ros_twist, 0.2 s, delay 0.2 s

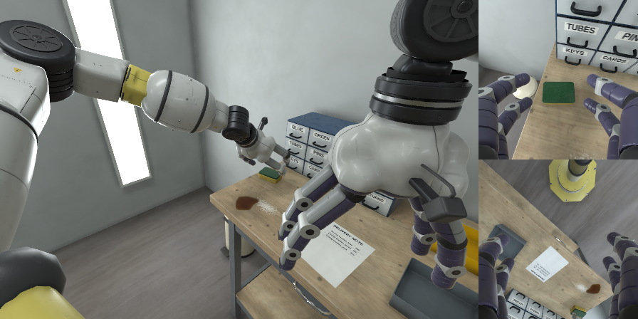R 467 0 260, 0 0 -100, -38 92 0, 202, tips 29 -117 235, 29 116 235, -29 116 235, -29 -116 235. L 952 357 101, 70 -8 -71, -12 -99 0, 119, tips 29 72 235, 29 -72 235, -29 -72 235, -29 72 235. Camera 149 45 573, 76 44 -48, 50 -87 0

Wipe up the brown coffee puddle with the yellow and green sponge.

right_twist: {linear: {x: 0.000, y: 0.000, z: 0.000}, angular: {x: 0.00, y: 0.00, z: 0.00}}
right_gripper: {position: 0.202}
right_thumb: {thumb_x: 0.000, thumb_y: 0.000, thumb_z: 0.000}
right_index: {index_x: 0.000, index_y: 0.000, index_z: 0.000}
right_middle: {middle_x: 0.000, middle_y: 0.000, middle_z: 0.000}
right_ring: {ring_x: 0.000, ring_y: 0.000, ring_z: 0.000}
left_twist: {linear: {x: 0.036, y: -0.009, z: -0.051}, angular: {x: 0.00, y: 0.00, z: 0.00}}
left_gripper: {position: 0.119}
left_thumb: {thumb_x: 0.000, thumb_y: 0.000, thumb_z: 0.000}
left_index: {index_x: 0.000, index_y: 0.000, index_z: 0.000}
left_middle: {middle_x: 0.000, middle_y: 0.000, middle_z: 0.000}
left_ring: {ring_x: 0.000, ring_y: 0.000, ring_z: 0.000}
